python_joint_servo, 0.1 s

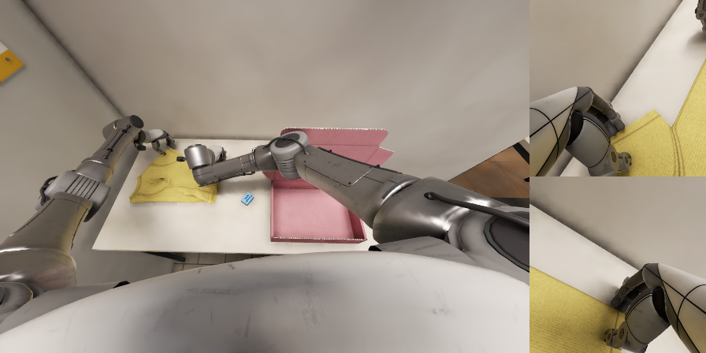R joints 64 -4 -95 59 31 -76 114, 637 158 24, 1 0 -100, 95 -32 1, 34, tips 14 26 134, 25 76 135, 7 76 135, -11 76 131. L joints 43 37 -30 47 77 -51 -45, 759 405 23, 0 0 -100, -79 62 0, 34, tips 14 -26 134, 25 -76 136, 7 -76 135, -12 -76 131. Torso joints 840. Base. Camera 125 -6 722, 51 -7 -86, -13 -99 0
right.servo_j([1.121, -0.065, -1.655, 1.032, 0.542, -1.330, 1.987])
right.gripper.move(0.034)
right.move_thumb(0.014, 0.026, 0.134)
right.move_index(0.025, 0.076, 0.135)
right.move_middle(0.007, 0.076, 0.135)
right.move_ring(-0.011, 0.076, 0.131)
left.servo_j([0.752, 0.648, -0.532, 0.819, 1.342, -0.896, -0.781])
left.gripper.move(0.034)
left.move_thumb(0.014, -0.026, 0.134)
left.move_index(0.025, -0.076, 0.136)
left.move_middle(0.007, -0.076, 0.135)
left.move_ring(-0.012, -0.076, 0.131)
torso.move(0.840)
base.move(0.000, 0.000, 0.000)

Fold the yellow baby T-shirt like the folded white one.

right.servo_j([1.118, -0.068, -1.657, 1.025, 0.541, -1.326, 1.986])
right.move_thumb(0.015, 0.026, 0.134)
left.servo_j([0.756, 0.639, -0.531, 0.799, 1.346, -0.890, -0.797])
left.move_thumb(0.015, -0.026, 0.134)
